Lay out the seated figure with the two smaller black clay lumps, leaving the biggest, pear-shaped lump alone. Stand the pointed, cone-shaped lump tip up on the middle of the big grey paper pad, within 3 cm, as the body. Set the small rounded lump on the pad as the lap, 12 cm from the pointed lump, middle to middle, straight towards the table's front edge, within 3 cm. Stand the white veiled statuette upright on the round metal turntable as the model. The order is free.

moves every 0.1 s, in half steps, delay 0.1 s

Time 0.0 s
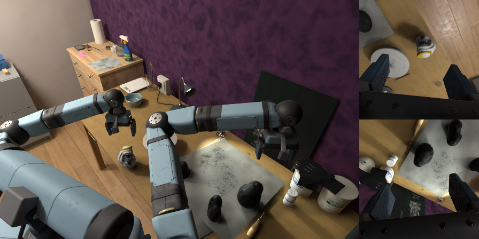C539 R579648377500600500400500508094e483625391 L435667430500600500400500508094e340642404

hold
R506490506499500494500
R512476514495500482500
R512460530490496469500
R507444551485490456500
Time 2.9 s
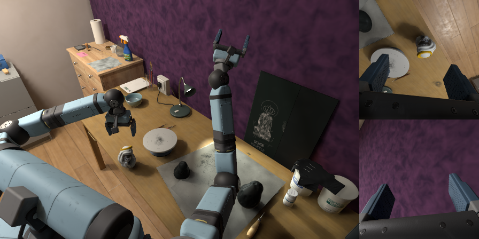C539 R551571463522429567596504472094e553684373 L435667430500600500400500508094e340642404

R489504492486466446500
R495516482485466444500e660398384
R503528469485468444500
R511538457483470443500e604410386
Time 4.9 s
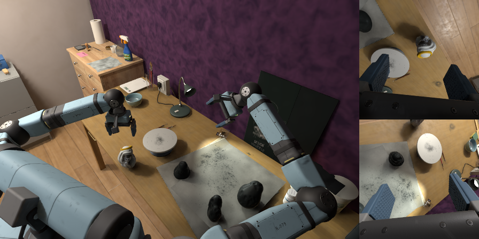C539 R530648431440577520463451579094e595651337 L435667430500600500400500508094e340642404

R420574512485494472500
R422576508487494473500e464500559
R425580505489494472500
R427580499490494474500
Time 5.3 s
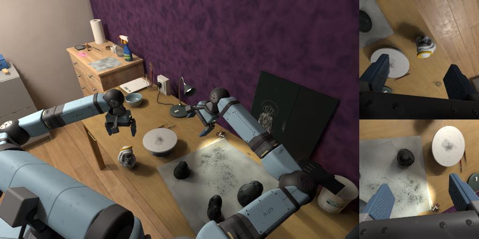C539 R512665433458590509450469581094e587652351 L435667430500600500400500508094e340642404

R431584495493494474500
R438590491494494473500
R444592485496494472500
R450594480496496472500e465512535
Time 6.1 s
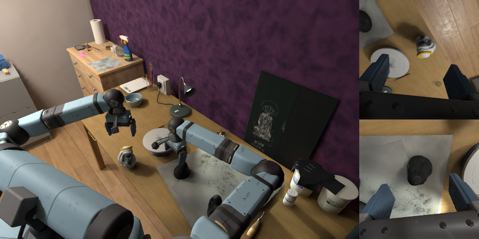C539 R491704425496600500437498578094e573660365 L435667430500600500400500508094e340642404

R496528489500498491500
hold
hold
hold
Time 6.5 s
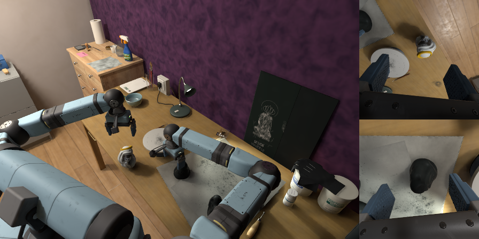C539 R491708424500600500436500577094e572661366 L435667430500600500400500508094e340642404

hold
R507512505
R514528513
R521544518501498502500
R525554520
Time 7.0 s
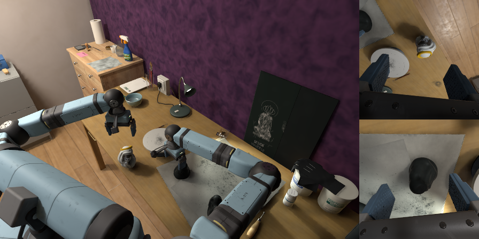C539 R493712426500600500436500577094e572664365 L435667430500600500400500508094e340642404

R524556519e502516495
R518554515e500516496
R513550511500500500500e496518497
R508546507e498516496
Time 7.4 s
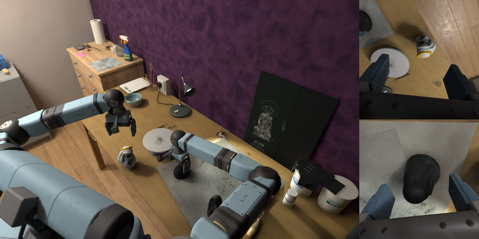C539 R497724430499600500436500577094e572668364 L435667430500600500400500508094e340642404

R507538505
R506528506
R504516503
hold
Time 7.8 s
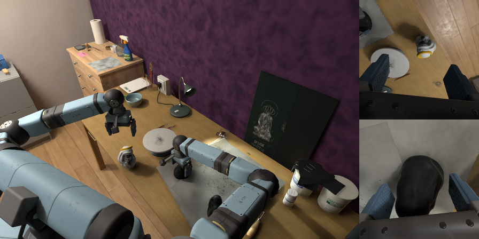C539 R499732431500600500436500577094e572670364 L435667430500600500400500508094e340642404

R500498500
R500498500500500500460
R500500500500500500460
R500500500500500500460
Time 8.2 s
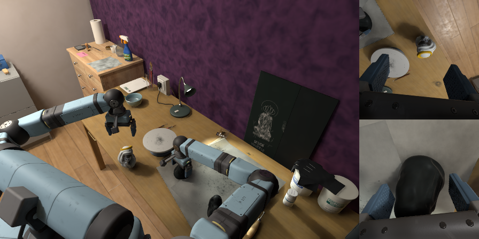C539 R499732431500600500436500577094e572670363 L435667430500600500400500508094e340642404

R500500500500500500460
R498500501500500500460
R498500501500500500490
R500498500500500500490
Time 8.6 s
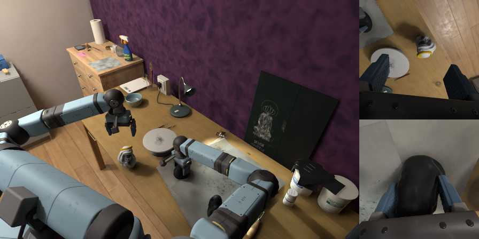C539 R499732431500600500436500577062e572670364 L435667430500600500400500508094e340642404

R500484500500500500490
R500468500
R500446500
R500432500
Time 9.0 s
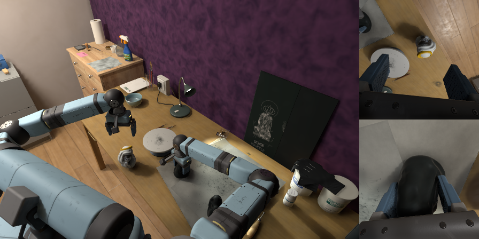C539 R499728431500600500436500577060e572668364 L435667430500600500400500508094e340642404

R500440500
R498460501
R501480502
R500490500
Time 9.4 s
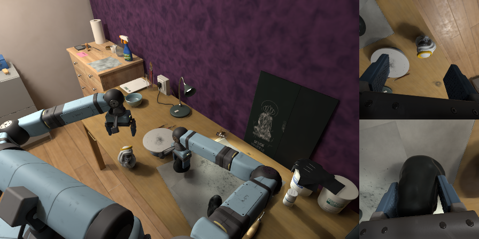C539 R499717431500600500436500577060e573665364 L435667430500600500400500508094e340642404

hold
hold
R517498498e511492491
R537498493e526490477
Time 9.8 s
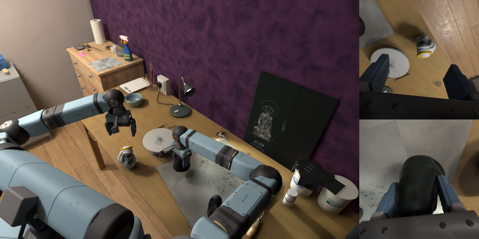C539 R499717431500600500436500577060e574664363 L435667430500600500400500508094e340642404

R562496489e537492464
R579496486e545490453
R590498485e548486446
R592498484
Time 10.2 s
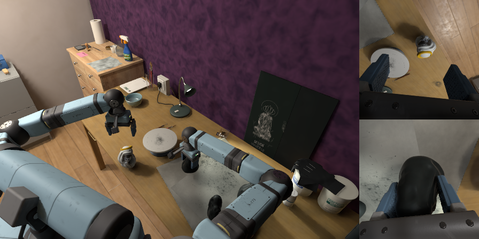C539 R514717428499600500436500577060e583662353 L435667430500600500400500508094e340642404

R592502484
R585510485
R568526487
R550538491
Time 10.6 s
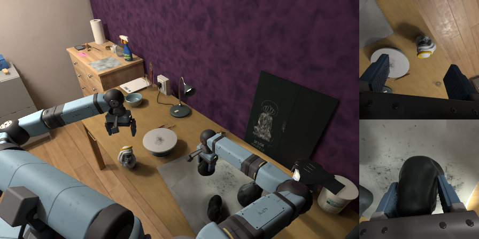C539 R534719425499600500436500577060e591662342 L435667430500600500400500508094e340642404

R528546496
R512544498500500500490
R504534498e498506501
R500522500500500500535
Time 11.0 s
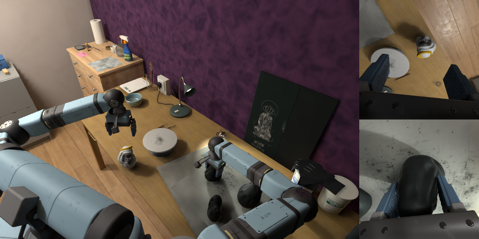C539 R540730424499600500436500577060e591664341 L435667430500600500400500508094e340642404

R498508501
R499504498
hold
hold
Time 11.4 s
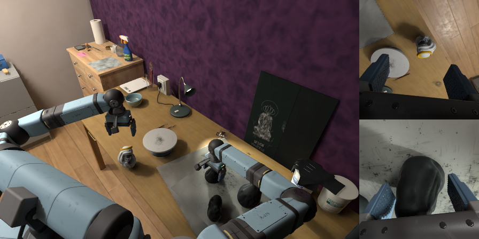C539 R540732424499600500436500577094e591665341 L435667430500600500400500508094e340642404

hold
R500480500
R500458500
R499434498
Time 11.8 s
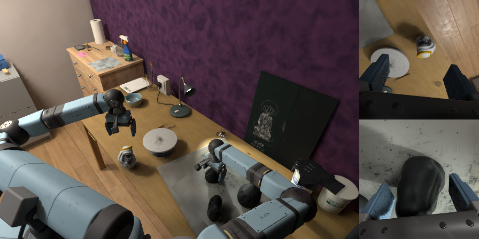C539 R540729424499600500436500577094e592663340 L435667430500600500400500508094e340642404

R497420490500498500500
R496430463500488500500
R493452433500478500500e529472452
R490484412500474500500e530478442
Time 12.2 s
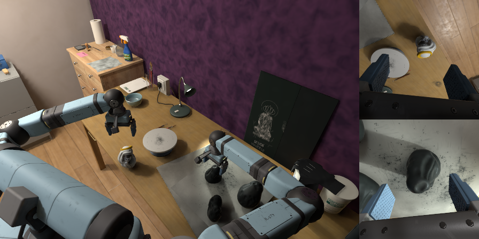C539 R538713416500600500429500571094e596657334 L435667430500600500400500508094e340642404

R489506401500470500500
R488516399500470500500
R488516399498470501500
R487514398498468501500
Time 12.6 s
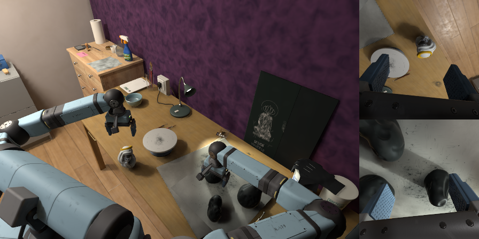C539 R536714397500600501417499555094e602656319 L435667430500600500400500508094e340642404

R488516399498468501500
R489514406498472501500
R488514413500474500500
R490510432500480500500
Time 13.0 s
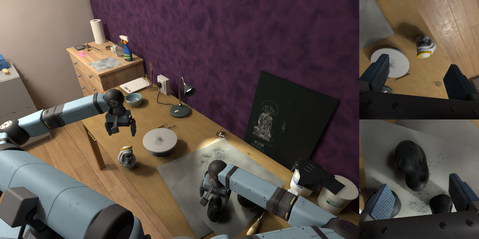C539 R533718373499600501405499532094e605653305 L435667430500600500400500508094e340642404

R495506457498486501500
R498504480
R499502494
hold
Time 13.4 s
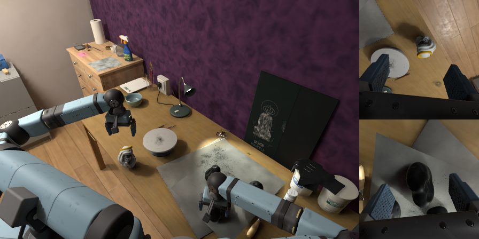C539 R532718367499600500404499526094e606652301 L435667430500600500400500508094e340642404

hold
R503510510
R507522521501500497500
R508536527
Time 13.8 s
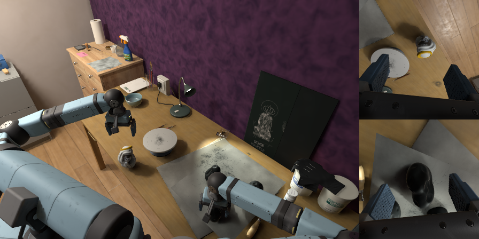C539 R533720368499600500404499526094e605654303 L435667430500600500400500508094e340642404

R507544530e495512528
R508548527e493510529
R508546523
R504536516
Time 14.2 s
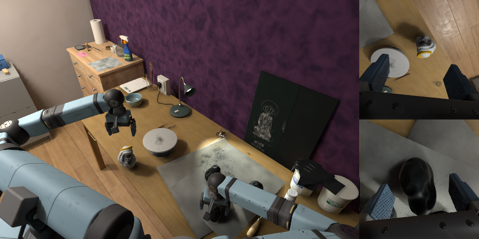C539 R535730374500600500404500526094e604656309 L435667430500600500400500508094e340642404

R503526510
R500514504
hold
hold
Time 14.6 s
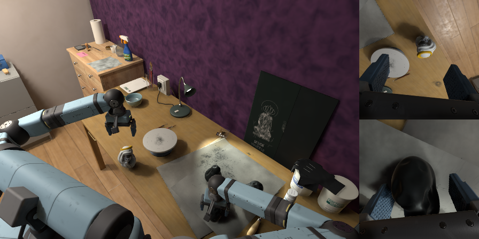C539 R535735376500600500404500526094e604658310 L435667430500600500400500508094e340642404

R500498500500500500460
R500500500500500500460
R500500500500500500460
R500500500500500500460
R500500500500500500460
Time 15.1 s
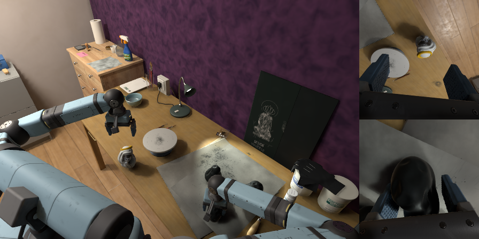C539 R535735376500600500404500526056e604658310 L435667430500600500400500508094e340642404

R500500500500502500490
R500498500500502500490
R500484500500500500490
R498466501
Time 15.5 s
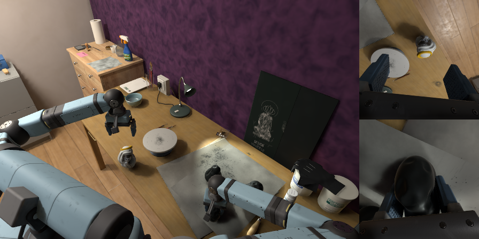C539 R535734376500600500404500527054e604657310 L435667430500600500400500508094e340642404

R498448501
R500434500
R500442500
R500460500
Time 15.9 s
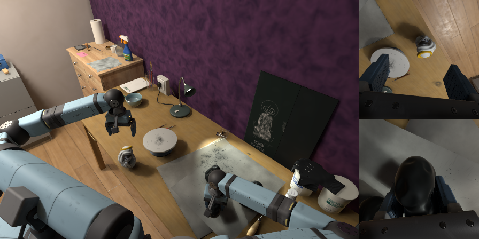C539 R535722376500600500404500527053e604654308 L435667430500600500400500508094e340642404

R500478500
hold
hold
hold
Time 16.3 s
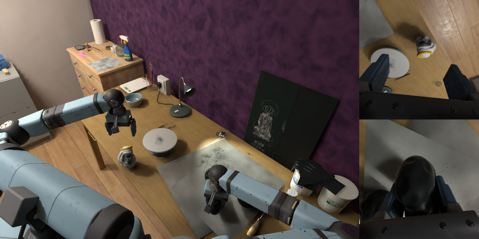C539 R535719376500600500404500527053e605654307 L435667430500600500400500508094e340642404

R488498516
R476498536
R461496558
R451498573e472516591
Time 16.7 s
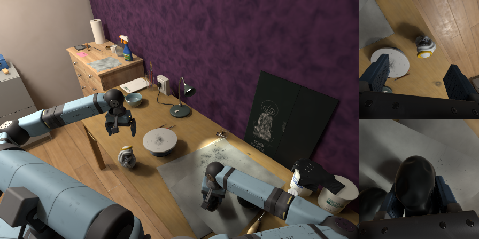C539 R530720384500600500404500527053e602657317 L435667430500600500400500508094e340642404

R446500580
R449504581
R457522567
R466538551
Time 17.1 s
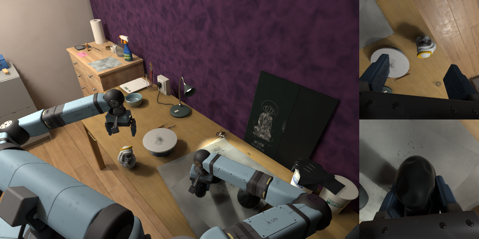C539 R519722401500600499404501527053e594662336 L435667430500600500400500508094e340642404

R480546529
R492546514
R496538505
R500526500502500499540
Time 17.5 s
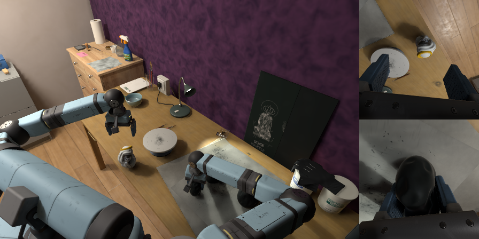C539 R516733405500600500404500527053e590667341 L435667430500600500400500508094e340642404

R500512500502500499540
R500502500500500500540
R501500497500500500532
hold
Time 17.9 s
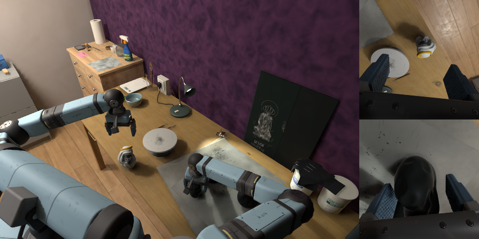C539 R516734405501600500404500527094e590667341 L435667430500600500400500508094e340642404

R500500500
hold
hold
R500484500 L500506504504494503500e497492499
R500464500 L500514509507488505500e502480499
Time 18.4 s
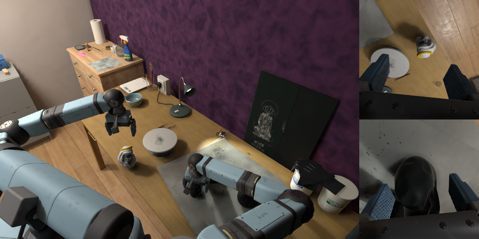C539 R516733405501600500404501527094e590667341 L435668431499600501400499506094e340641404

R500442500e506476499 L500522512508482507500e504474498
R500426500e508466498 L499530514512474509500e508482498
R500412500e506464499 L499532519515472510500
R499410498e506468499 L497536520516472512500
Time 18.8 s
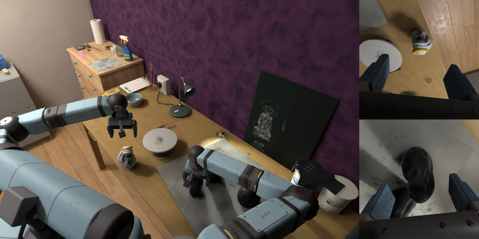C539 R516717405501600501404500527094e592660341 L434674434491599509401493488094e342637404

R500414500e506468499 L497534520516470512500
R500424500 L499534519515470510500
R500444500 L499534519515470510500
R501462502 L499534519516470512500
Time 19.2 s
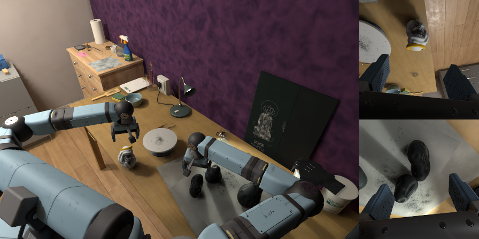C539 R516701405501600501404500527094e593655341 L434682438480596517408487464094e346638405

R501482502 L499534519516470512500
R500496500 L498534517516470512500
L498534517516472512500e530492501
L498534517516472512500e532484501
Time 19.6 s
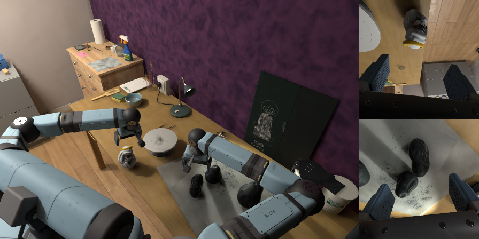C539 R516698405501600500404501527094e593654341 L433690442466591522420485442094e353638406

L498530517516470512500e535494501
L498532517515470510500e535504501
L498534517515472510500e536494499
L499530514515476510500e538486498
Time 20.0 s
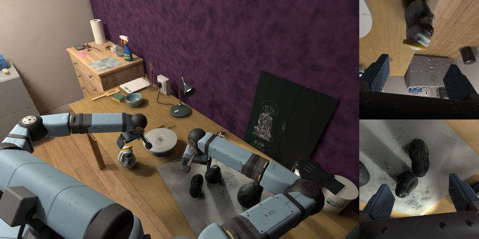C539 R516698405501600500404501527094e593654341 L433697446453585523437486424094e361637406

L500518512511482508500e529492498
L498512505506488503500
L499508503503494501500
hold
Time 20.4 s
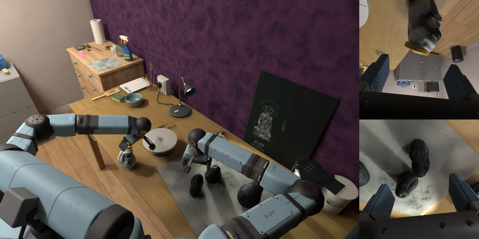C539 R516698405501600500404501527094e593654341 L433700448448582523446489417094e366637405

hold
hold
L494514501
L486532503500498500500
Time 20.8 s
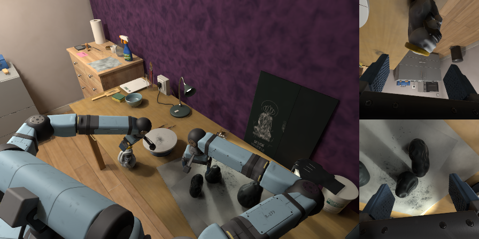C539 R516698405501600500404500527094e593654341 L432702448448582523446489417094e365637405

L479548507
L475556509
L474558507
L476550506
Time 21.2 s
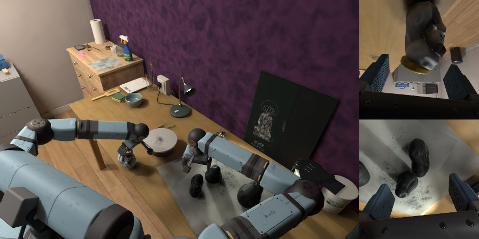C539 R516698405501600500404501527094e593654341 L427713450447582523446489416094e363643406

L482542505
L489530504
L494516501
hold
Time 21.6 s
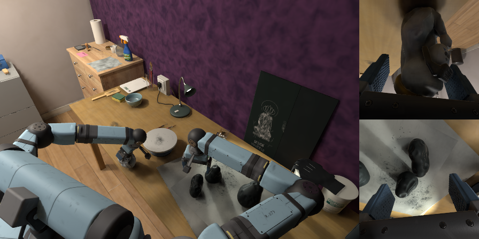C539 R516698405501600500404501527094e593654341 L424720450447582523446489416094e361647406

hold
L500500500500500500460
L500500500500500500460
L500500500500500500460
L500500500500500500460
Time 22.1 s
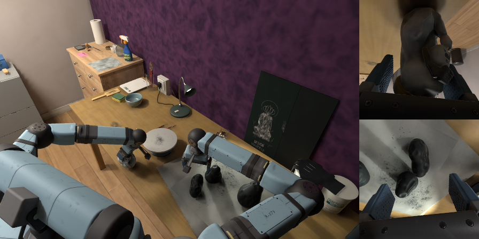C539 R516698405501600500404501527094e593654341 L424720450448582523446489416066e361647406

L500500500500500500490
L500500500500500500490
L500492500500500500490
L500478500
L500458500
